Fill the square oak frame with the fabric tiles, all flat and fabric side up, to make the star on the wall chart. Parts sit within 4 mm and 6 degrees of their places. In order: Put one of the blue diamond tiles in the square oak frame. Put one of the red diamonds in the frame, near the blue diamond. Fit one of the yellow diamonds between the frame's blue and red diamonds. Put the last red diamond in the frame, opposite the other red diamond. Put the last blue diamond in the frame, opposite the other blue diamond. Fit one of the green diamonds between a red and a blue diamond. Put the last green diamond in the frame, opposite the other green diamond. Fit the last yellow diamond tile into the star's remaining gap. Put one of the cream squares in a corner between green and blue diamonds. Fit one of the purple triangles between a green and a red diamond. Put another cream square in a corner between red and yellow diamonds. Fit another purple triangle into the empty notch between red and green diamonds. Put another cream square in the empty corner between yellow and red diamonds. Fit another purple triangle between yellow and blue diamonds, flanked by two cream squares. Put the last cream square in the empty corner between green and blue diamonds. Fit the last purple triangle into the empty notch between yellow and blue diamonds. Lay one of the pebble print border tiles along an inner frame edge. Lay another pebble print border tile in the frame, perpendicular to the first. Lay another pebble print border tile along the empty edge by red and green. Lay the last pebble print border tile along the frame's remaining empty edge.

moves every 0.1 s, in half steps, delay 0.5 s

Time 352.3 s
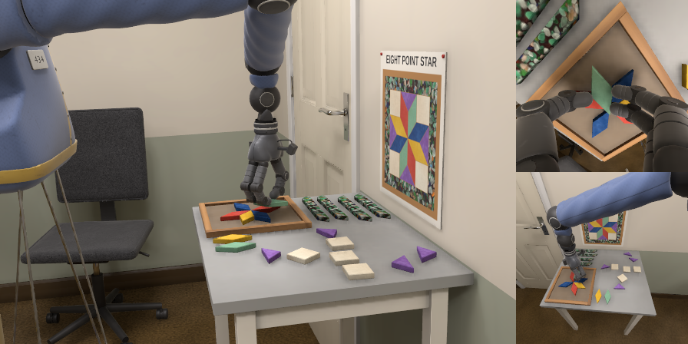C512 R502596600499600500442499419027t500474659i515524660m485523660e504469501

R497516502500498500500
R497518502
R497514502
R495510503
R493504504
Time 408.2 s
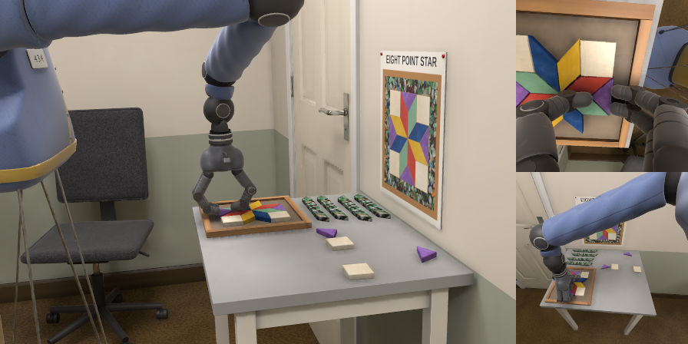C512 R474601600500600500401500484027t500474658i515523660m485523660e505474506

Rt500495500i500505500m500505500
Rt500493500i500509500m500509500
hold
hold
hold
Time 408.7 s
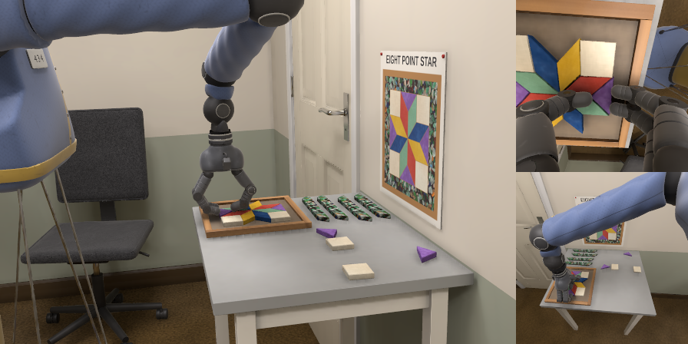C512 R474601600500600500401500484029t500472658i515524660m485524660e505474506

hold
R498492501
R498484501
R503476498
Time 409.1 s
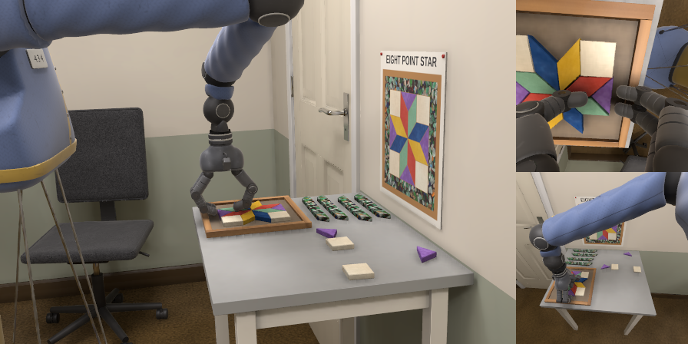C512 R474601600500600500401500484044t500466658i515532660m485532660e505474506

R511466491
R533464473
R564470451
R583480432e488476409
R596490423e485480411
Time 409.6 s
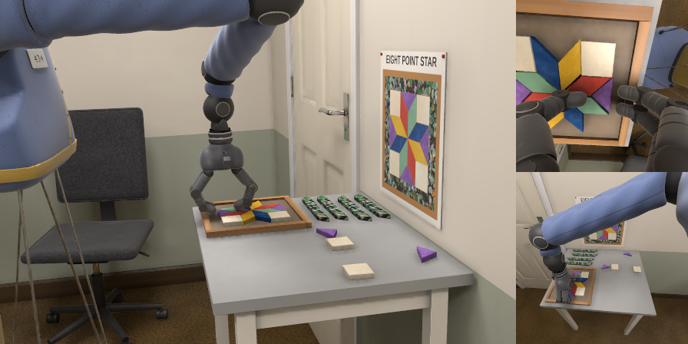C512 R474599600500600500401500484045t500465658i515533660m485533660e505472505

R599496423
R595498425
R591500426
R591498423
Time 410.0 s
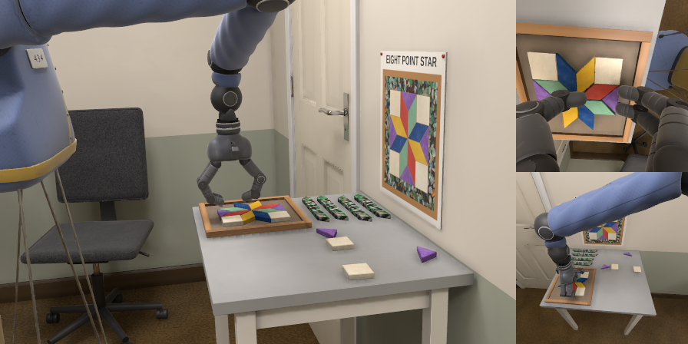C512 R485593591500600500401500484045t500465658i515533660m485533660e503466491

R592498420e482492441
R594500419e483494452
R593504422e486502460
R591510426e488508463
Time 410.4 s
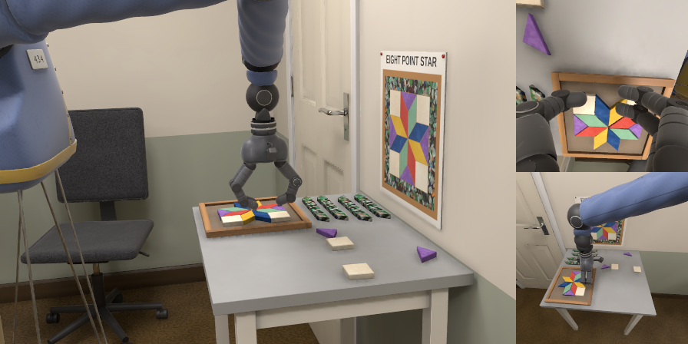C512 R506593574500600500401500483045t500465658i515533660m485533660e499464473

R572512441
R541510464499500498500
R516508484
R502506496
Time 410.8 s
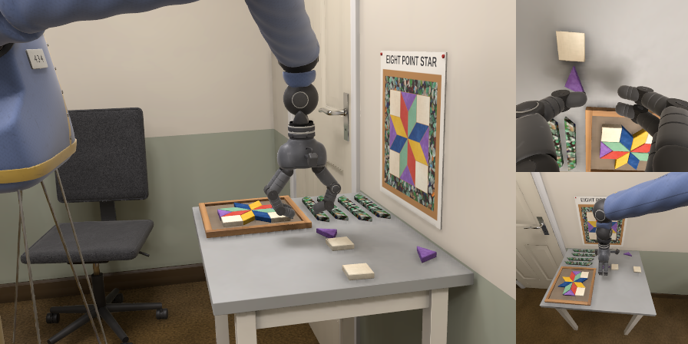C512 R527593556500600500401500483045t500465658i515533660m485533660e496463462

hold
hold
R498498504
hold
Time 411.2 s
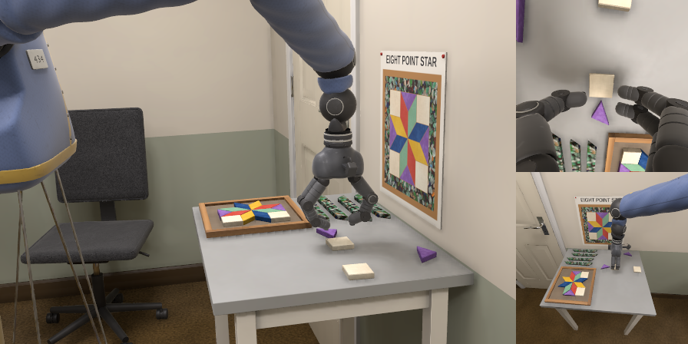C512 R541596545499600500401499483045t500465658i515533660m485533660e494464458

hold
R496510500
R494524501
R497528502
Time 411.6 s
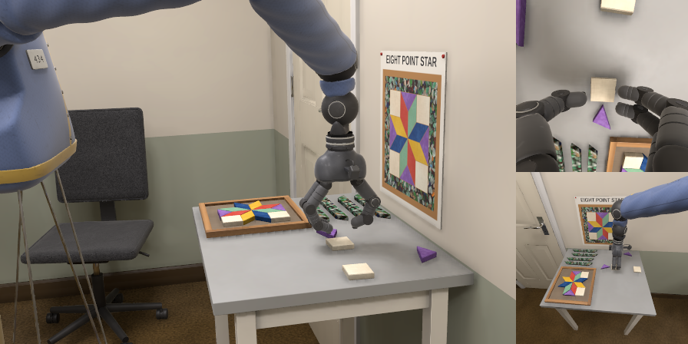C512 R541597544500600500401500483045t500465658i515533660m485533660e494465458

R497524502
R497520502
R498514501
hold
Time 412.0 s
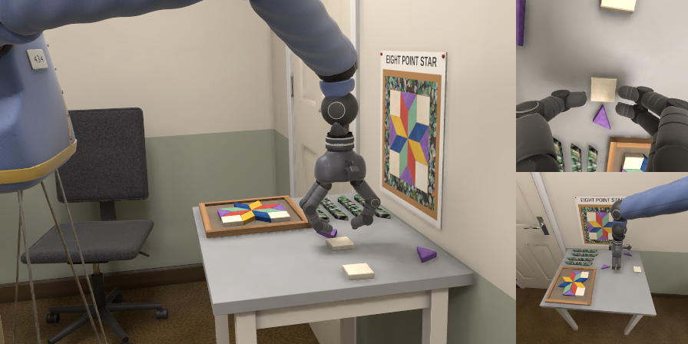C512 R540599545500600500401500483045t500465658i515533660m485533660e495467458

hold
hold
Rt500503500i500495500m500495500
hold
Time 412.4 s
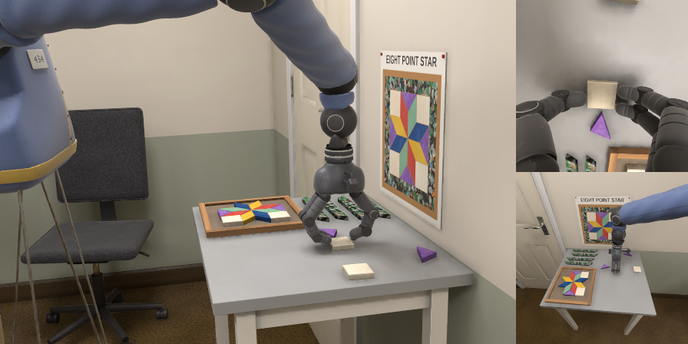C512 R540605545500600500401500483045t500465658i515533660m485533660e495470459

Rt500504500i500495500m500495500
Rt500502500i500500499m500500499
R498500501t500504498i500499499m500499499
Rt500506498i500497499m500497499
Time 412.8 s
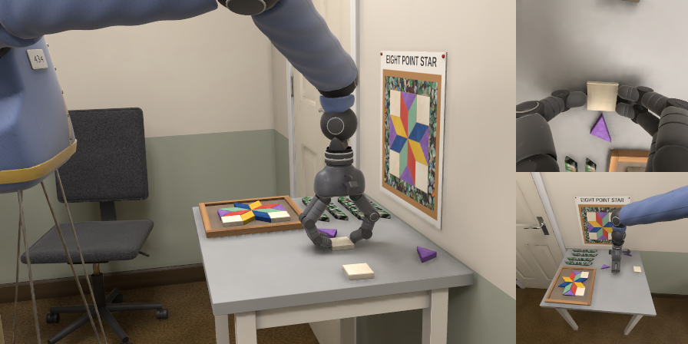C512 R540605545500600500401500483044t500466658i515532660m485532660e495470459

R497496502t500506498i500496499m500496499
R497492502t500506498
R499480503
R499460503
R493450511e497470499
R483450526
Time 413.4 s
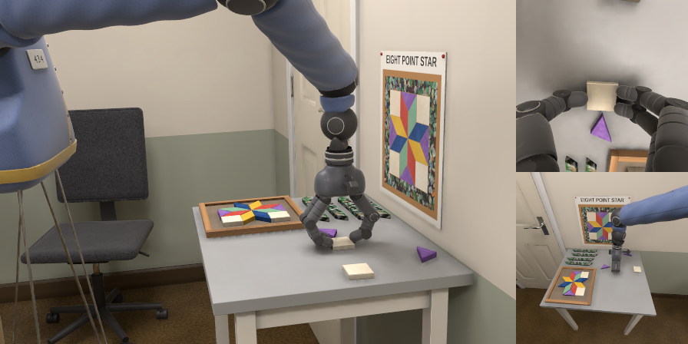C512 R540605545500600500401500483041t500467659i515530660m485530660e495470459

R469460558
R454476595
R441492621e527504581
R435498629e528508595
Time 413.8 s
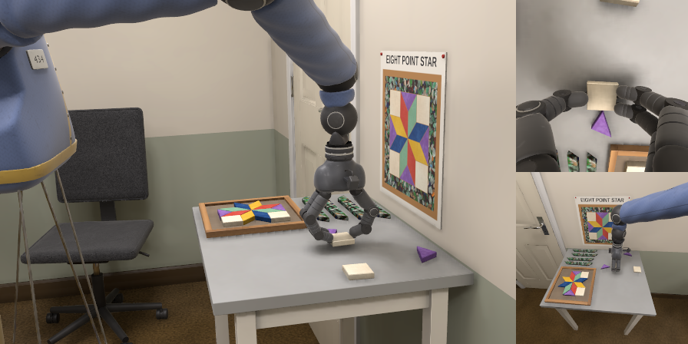C512 R540599545500600500401500483041t500467659i515531660m485531660e495466458

R434496632e526512603
R437494633e523512605
R438494632e518512613
R437500630e513518613
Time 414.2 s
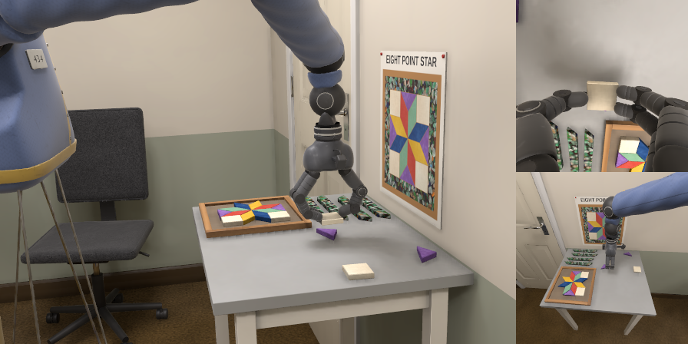C512 R533593560500600500401500483041t500467659i515531660m485531660e498463470

R439508624e508522609
R445510616
R457510593
R471510557
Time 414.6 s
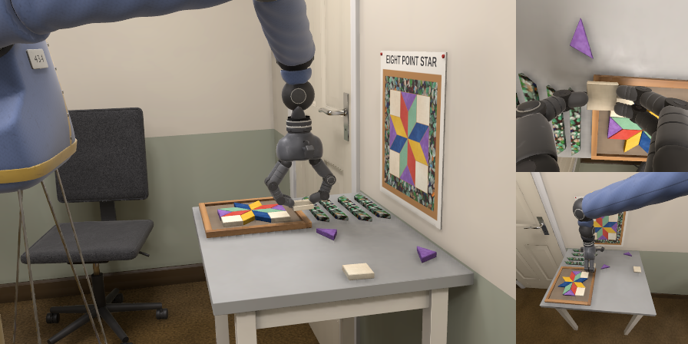C512 R519592589500600500401500484041t500467659i515531660m485531660e503465494

R483508526
R492506510
hold
R498500501
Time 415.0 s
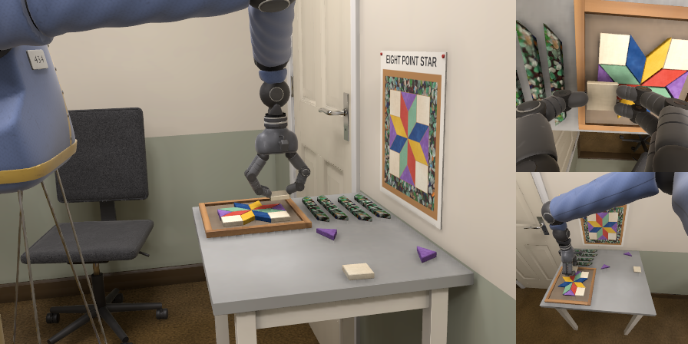C512 R507594615500600499401500483041t500467659i515531660m485531660e504469517

hold
hold
hold
R498506501
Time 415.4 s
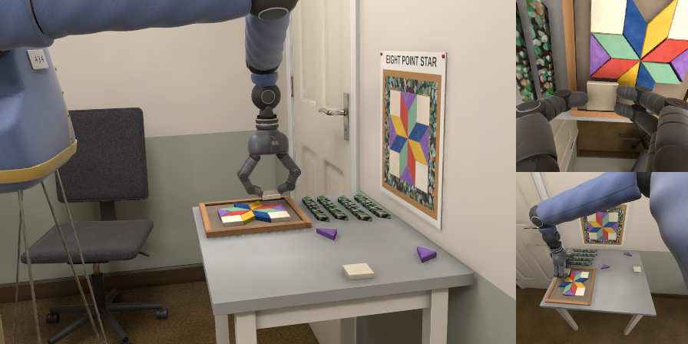C512 R504596621500600500401500483041t500467659i515531660m485531660e504471520

R498514501500502500500
R498516504
R498512504
R498508501
R498504497
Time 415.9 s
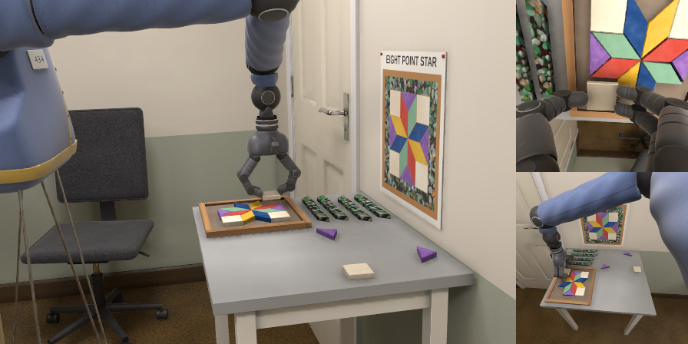C512 R504597621500600500401500483041t500467659i515531660m485531660e504471520

R495502496
R494502497
hold
hold
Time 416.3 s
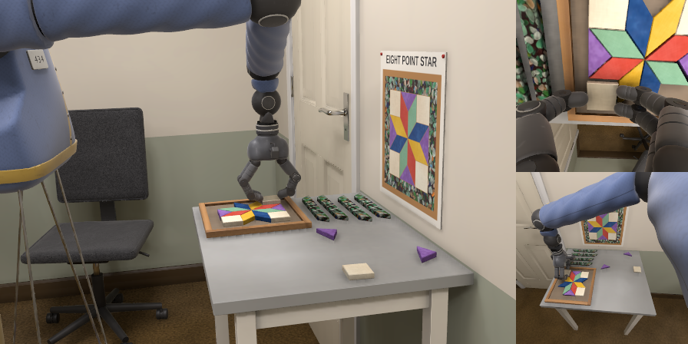C512 R504600621500600500401500484041t500467659i515531660m485531660e504474521

hold
Rt500503499i500498500m500498500
Rt500501500i500499500m500499500
Rt500498500i500502500m500502500
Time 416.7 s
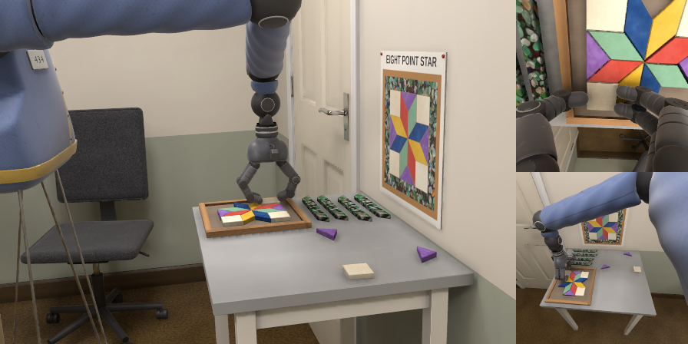C512 R503601620500600500401500484041t500467659i515531660m485531660e505474520

Rt500497500
hold
Rt500499500
R498494501i500501500m500501500
R498486501
R497478502
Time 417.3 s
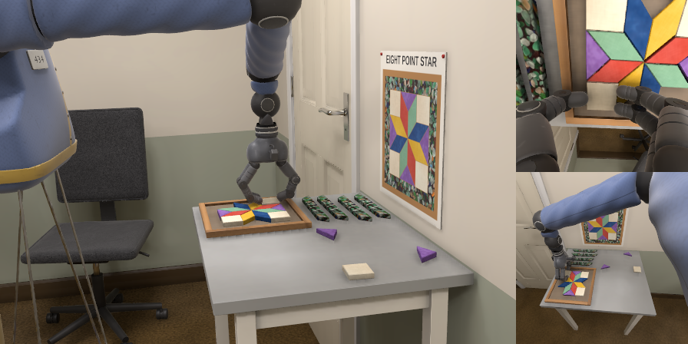C512 R503601620500600500401500484042t500467659i515531660m485531660e505474520

R497474502
R498478504
hold
R499496503
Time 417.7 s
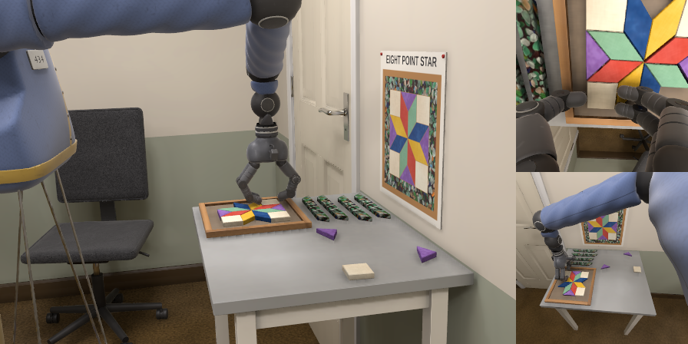C512 R503601620500600500401500484045t500465659i515533660m485533660e505474520

hold
hold
R505490488499508498500t500496506i500509512m500509512
R515484470499522498500t500488516i500512516m500512516e501484474
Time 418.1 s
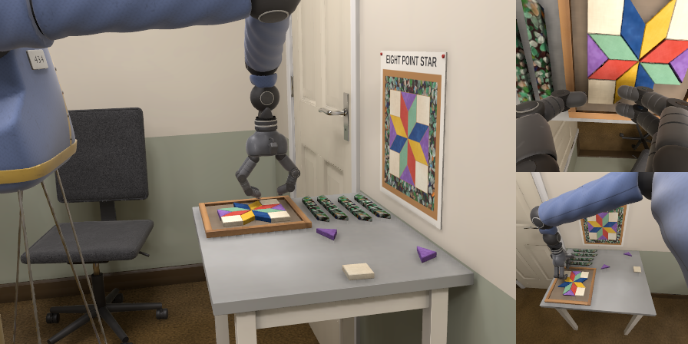C512 R503596620500600500401500484046t500465659i515533660m485533660e504471520

R534478440500544500500t500477517i500522515m500522515e499456447
R552476411502564499500t500472511i500524507m500524507e498466418
R564478392501576497500t500472503i500524502m500524502e497492393
R569482385499582498500t500471500i500527501m500527501e494508392
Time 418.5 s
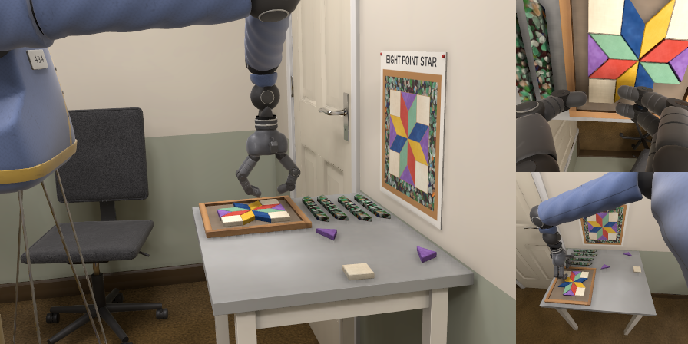C512 R503596620500600500401500485046t500465659i515533661m485533661e504471519

R571488384499584498500t500475499i500528500m500528500e489486407
R566492387499584498500t500482500e486480418
R566494387497584499500t500492500e485496416
R565498385497582499500t500497500e483512412
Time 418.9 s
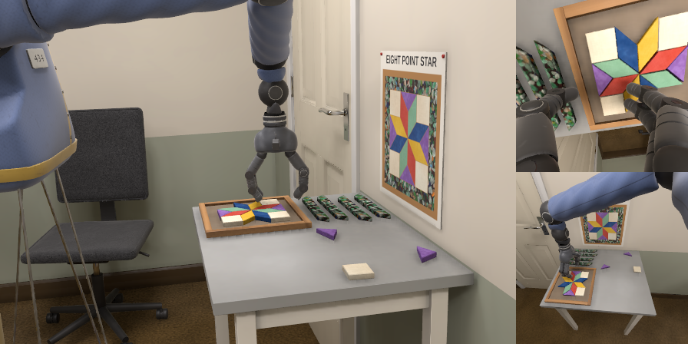C512 R513592605501600500403501523098t500439678i515559678m485559678e504465502

R566500384497584499500e483522420
R567500386497584499500e482504434
R570498391497582499500e483486452
R569496397496582498500e485500455
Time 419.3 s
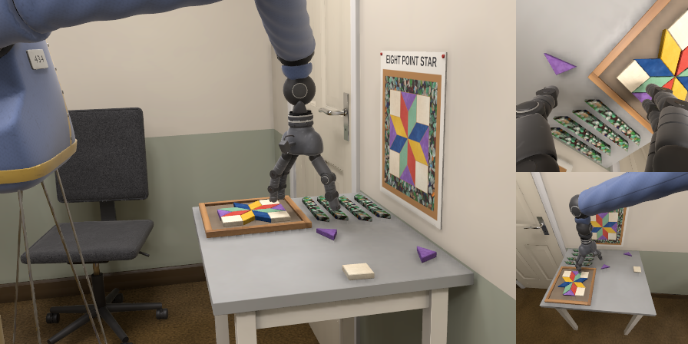C512 R528590579502600499436502577152t500409677i515590678m485590678e501462481

R570500391496584498500t500501500e486520453
R569508385497582499500e486532453
R567510389498578501500e489524465
R563510402499572498500e493506481
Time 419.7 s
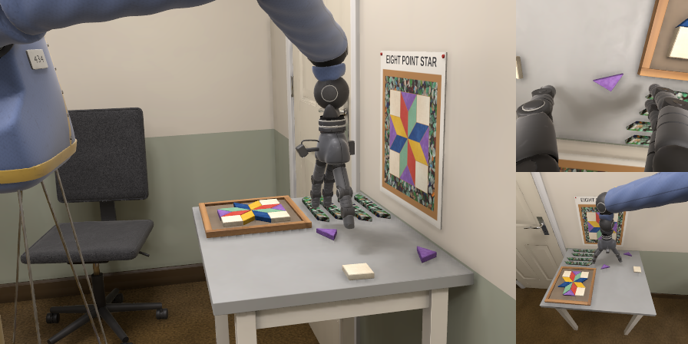C512 R543590553500600497495503600152t500407677i515591678m485591678e497462466

R545508434499550498500e498504492
R524508462499528498500e501510502
R508506486497512499500e503514505
R502500499
